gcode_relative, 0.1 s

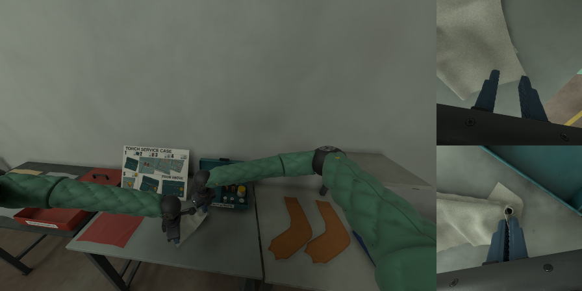R 653 43 51, 0 0 -100, 57 -82 0, 3. L 531 166 34, 2 0 -100, -98 -18 -2, 28. Camera 156 -2 714, 87 -4 -49, -5 -100 0

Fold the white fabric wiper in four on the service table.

T1 G91 G1 X0.0 Y-0.2 Z0.0 A0.0 B0.0 C0.0 S5.1
T2 G91 G1 X-0.6 Y-0.8 Z-1.6 A0.0 B-0.2 C-2.3 S28.3
